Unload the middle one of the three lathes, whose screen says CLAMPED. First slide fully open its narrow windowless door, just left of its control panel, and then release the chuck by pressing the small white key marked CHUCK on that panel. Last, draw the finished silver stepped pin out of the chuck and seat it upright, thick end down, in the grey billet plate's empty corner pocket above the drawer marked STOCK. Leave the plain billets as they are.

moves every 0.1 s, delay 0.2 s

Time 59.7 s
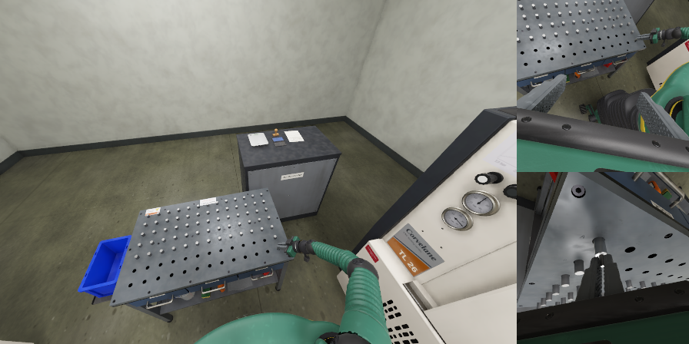C543 R533770375443574536447500415007e589660299 L400633248532577555593485467110e443544222 E488542

R499506498
R499506498
R499505498
R500502498
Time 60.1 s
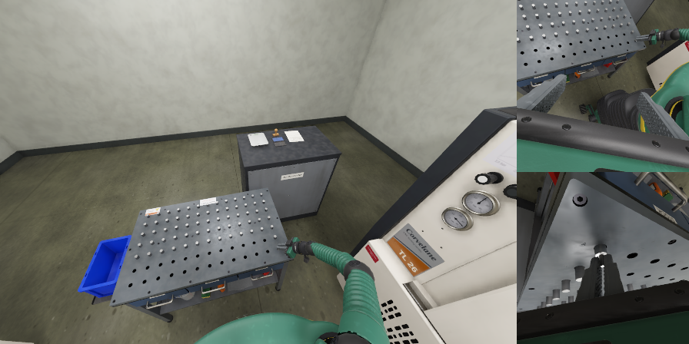C543 R533774375443574536447500415007e586663299 L400633248532577555593485467110e443544222 E488542

hold
R499499498
hold
hold
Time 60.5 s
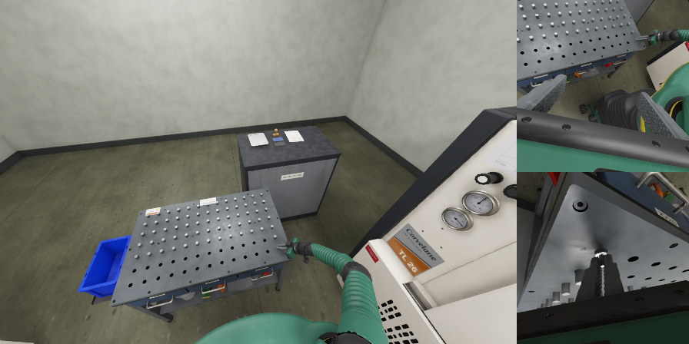C543 R533775375444574536447500415007e585665298 L400633248532577555593485467110e444544222 E488542

R499499498500500500523
hold
hold
hold
